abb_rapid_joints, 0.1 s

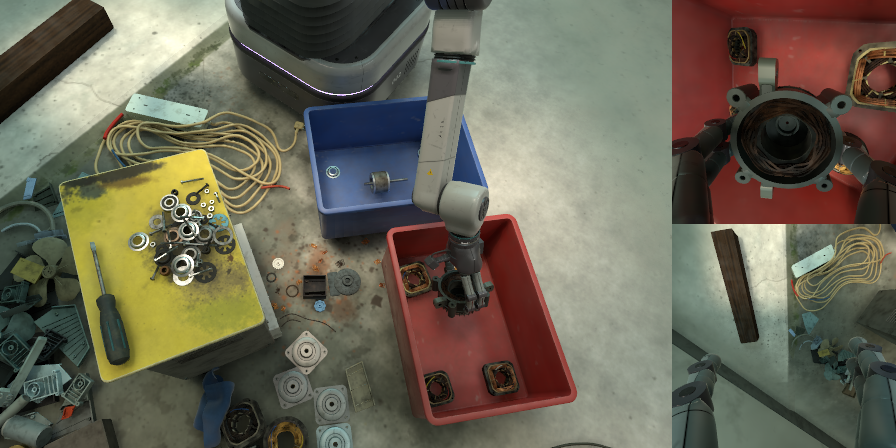R joints 74 53 -34 106 68 -111 -55, 692 -392 652, 0 0 -100, 0 100 0, 126, tips 0 -75 146, 12 74 147, -12 74 147. L joints 31 22 9 37 -3 -21 50, 462 698 134, 27 42 -87, -53 -69 -50, 84, tips 0 54 145, 12 -47 147, -12 -47 147. Torso joints 5. Camera 850 593 1037, -36 -21 -91, -59 81 4
T_ROB_R: MoveAbsJ [74.2,53.2,-33.6,106.1,67.8,-110.9,-54.7], vmax, fine, tool0;
T_ROB_R: g_MoveTo 126.1;
T_ROB_R: Set_thumb [0.0,-74.9,145.6];
T_ROB_R: Set_index [11.5,73.6,146.7];
T_ROB_R: Set_middle [-11.5,73.6,146.7];
T_ROB_L: MoveAbsJ [30.7,22.3,8.8,37.1,-3.3,-20.6,50.5], vmax, fine, tool0;
T_ROB_L: g_MoveTo 83.8;
T_ROB_L: Set_thumb [0.0,53.8,145.3];
T_ROB_L: Set_index [11.5,-47.4,146.9];
T_ROB_L: Set_middle [-11.5,-46.8,146.7];
Set_torso [4.9];

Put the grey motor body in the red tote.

T_ROB_R: MoveAbsJ [74.1,53.3,-33.6,106.0,67.8,-110.8,-54.8], vmax, fine, tool0;
T_ROB_L: MoveAbsJ [31.6,21.8,9.3,35.0,-5.9,-19.1,51.8], vmax, fine, tool0;
T_ROB_L: g_MoveTo 68.9;
T_ROB_L: Set_thumb [0.0,21.0,141.8];
T_ROB_L: Set_index [11.5,-22.8,143.7];
T_ROB_L: Set_middle [-11.5,-22.2,143.5];
